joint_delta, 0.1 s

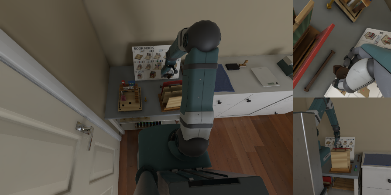R joints 2 40 104 24 -86, 579 -53 941, 11 -60 -79, 21 79 -58, 22, tips 13 31 125, 22 67 96, 5 68 102. Torso joints 718. Base. Head -3 61. Camera 5 169 1651, 48 -3 -88, -6 -100 0

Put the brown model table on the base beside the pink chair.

R440487526487487486t501509498i500498500m500500501 B500500500 E500500
